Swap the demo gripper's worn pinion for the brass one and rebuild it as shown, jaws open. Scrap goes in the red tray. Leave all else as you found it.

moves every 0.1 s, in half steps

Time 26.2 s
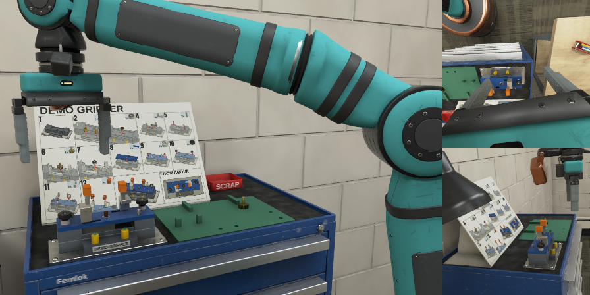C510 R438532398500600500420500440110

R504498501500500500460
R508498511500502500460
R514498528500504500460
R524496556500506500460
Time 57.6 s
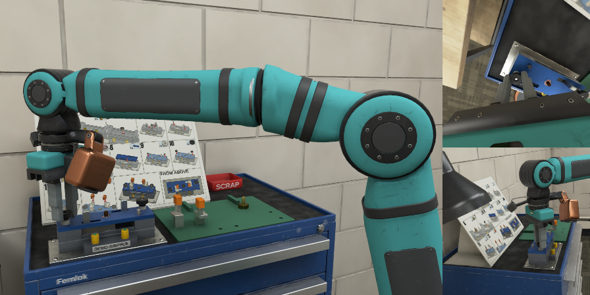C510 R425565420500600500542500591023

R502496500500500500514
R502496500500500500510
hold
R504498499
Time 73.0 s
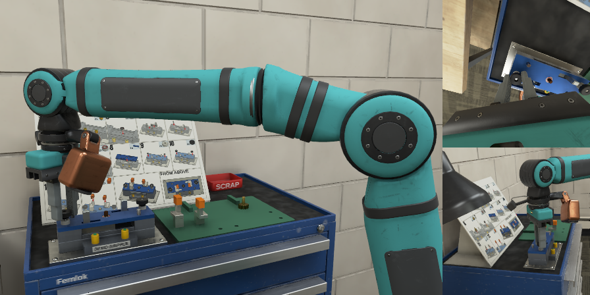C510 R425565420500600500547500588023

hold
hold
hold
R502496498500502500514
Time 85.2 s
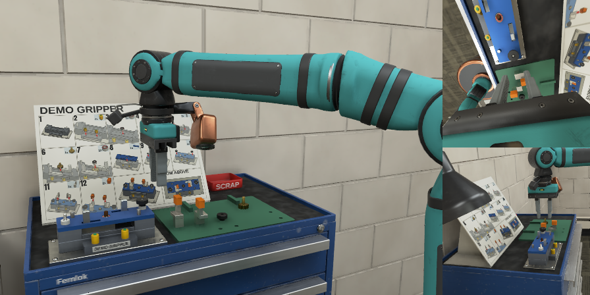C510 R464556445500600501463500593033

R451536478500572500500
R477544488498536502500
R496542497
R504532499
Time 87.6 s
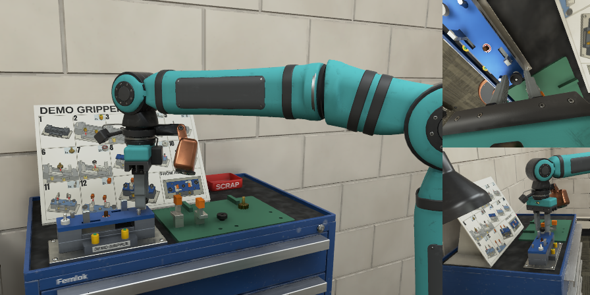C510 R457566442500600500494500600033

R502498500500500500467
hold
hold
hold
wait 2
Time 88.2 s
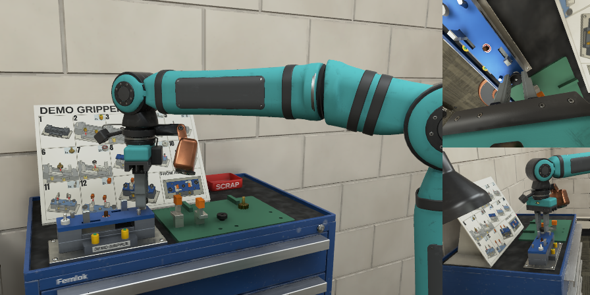C510 R457566442500600500494500600023

R502496500500456500500
R502496500500410500500
R502496500500378500500
R502496500500372500500
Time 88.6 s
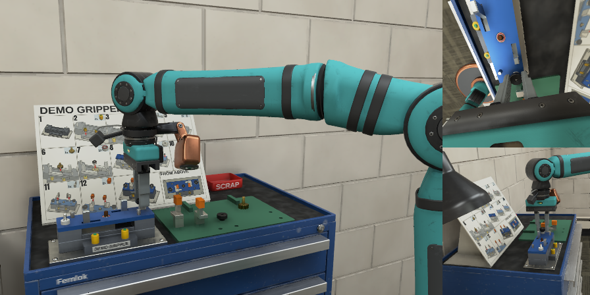C510 R457566442500600500445500583023

R502496500500372500500
R502496500500372500500
R502496500500372500500
R502496500500372500500
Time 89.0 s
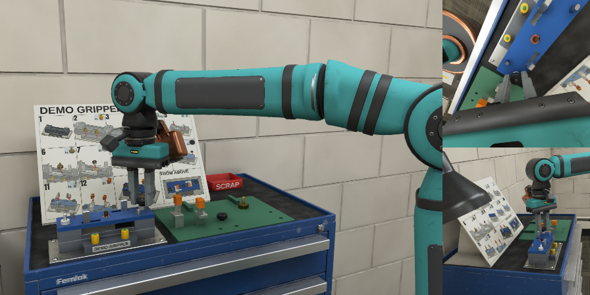C510 R457566442500600500402500519023

R502496500500372500500
R502496500500372500500
R502496500500372500500
R502496500500372500500
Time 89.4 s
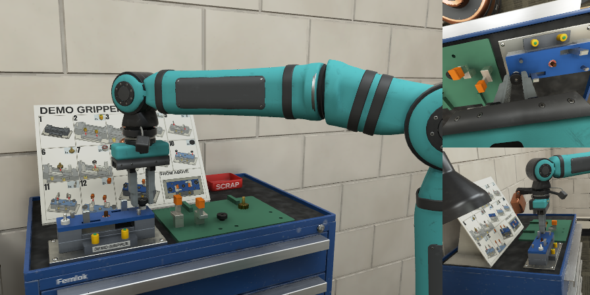C510 R457566442500600500418500443023

R502496500500372500500
R502496500498372500500
R502496500498370500500
R502496500498370500500
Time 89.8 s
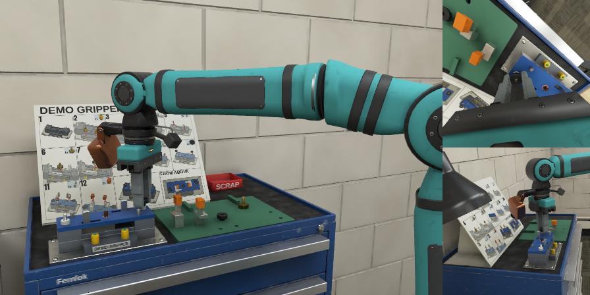C510 R457566442500600500483500401023

R502496500500372500500
R502496500500372500500
R502496500500372500500
R502496500498372500500
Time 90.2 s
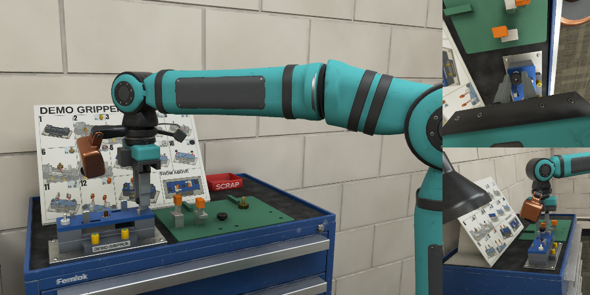C510 R457566442500600500559500419023

R502496500498372500500
R502496500498372500500
R502496500498372500500
R502496500498372500500
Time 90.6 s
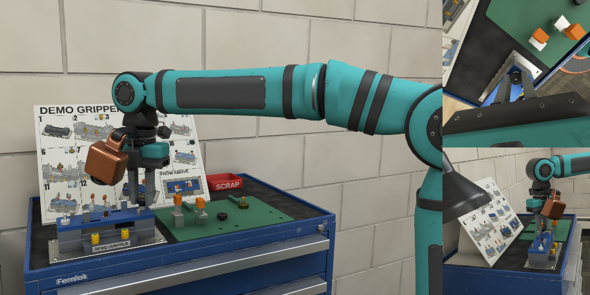C510 R457566442500600500599500486023

R502496500500372500500
R502496500500372500500
R502496500500372500500
R502496500500378500500
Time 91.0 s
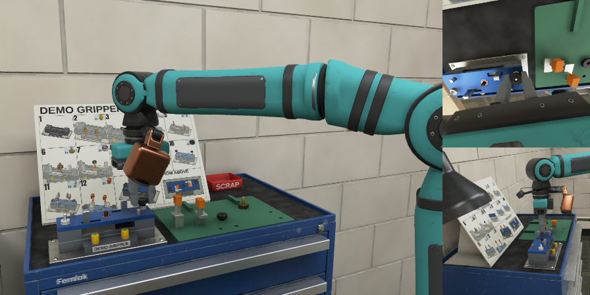C510 R457566442500600500579500561023

R502496500500416500500
R502496500500458500500
hold
hold
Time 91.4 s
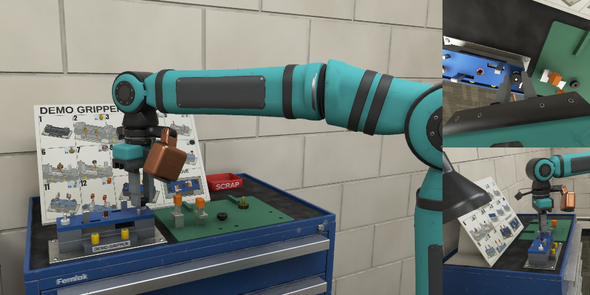C510 R457566442500600500560500580023

hold
R502496500500500500514
R502496500500500500510
hold
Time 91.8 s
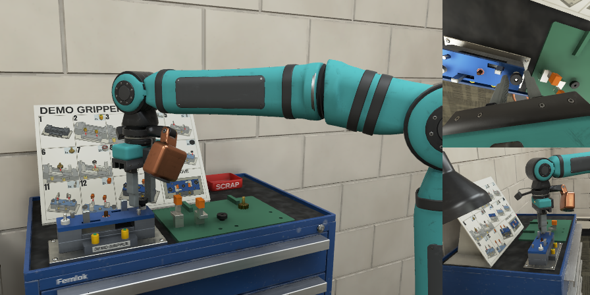C510 R457566442500600500560500580033

hold
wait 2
R504498499500544500500
R504498499500588500500
R502498500500618500500
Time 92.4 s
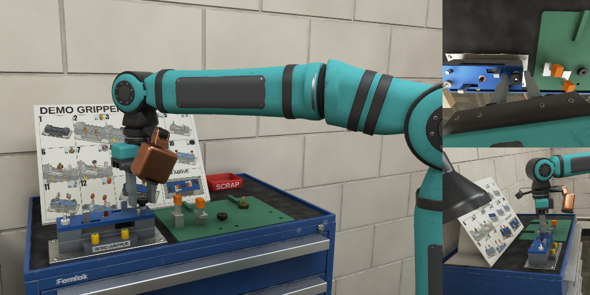C510 R457566442500600500582500557033

R502498500500624500500
R502498500500626500500
R504496499500626500500
R504496499500626500500
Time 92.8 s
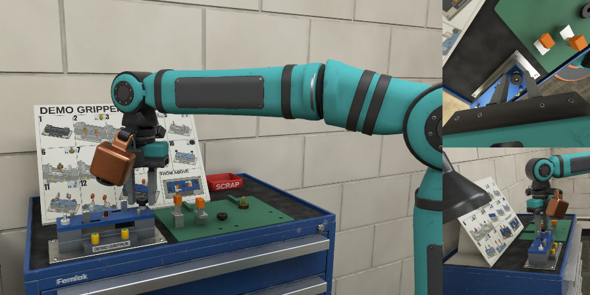C510 R457566442501600500598499482033

R502498498500624500500
R502498500500624502500
R502498500502624502500
R504496501502626500500
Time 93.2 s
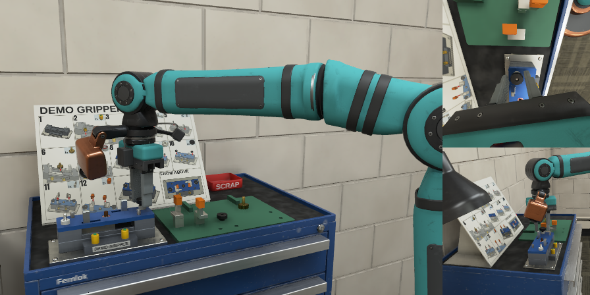C510 R457566442500600500557500418033

R504496499500626500500
R502498498500626500500
R502498498500626500500
R502498498502626500500
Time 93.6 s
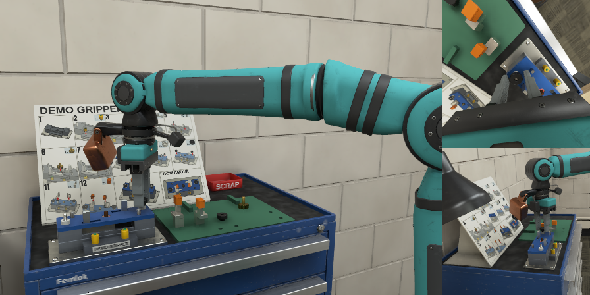C510 R457566442500600499482499402033

R502496500502624500500
R504496501502624500500
R504496501500624500500
R502498498500626500500
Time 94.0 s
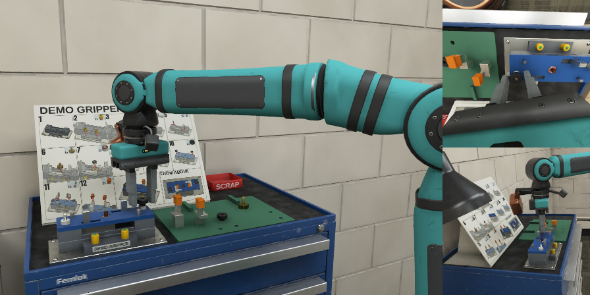C510 R457566442500600500418500443033

R502498498500626500500
R502498498500626500500
R502498500500624500500
R502498500500624500500
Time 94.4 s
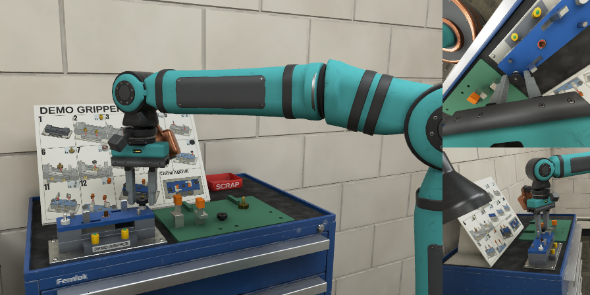C510 R457566442500600500402500518033

R502498500500624498500
R504496499500626498500
R504496499500626500500
R502496498500626500500
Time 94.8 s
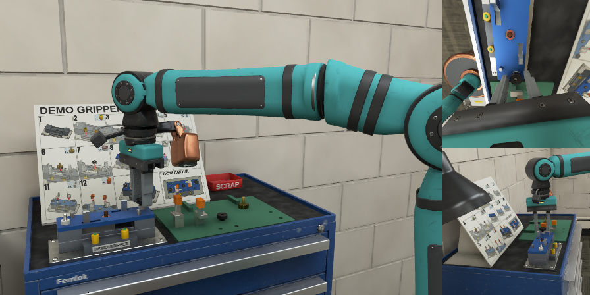C510 R457566442500600500443500582033

R502498500500618500500
R502498500500582500500
R502498500500540500500
hold
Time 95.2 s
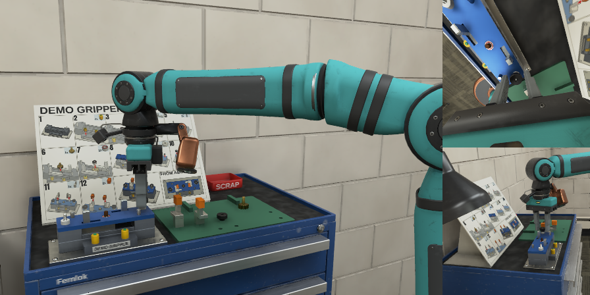C510 R457566442500600500486500599033

hold
hold
R504498499500500500467
hold
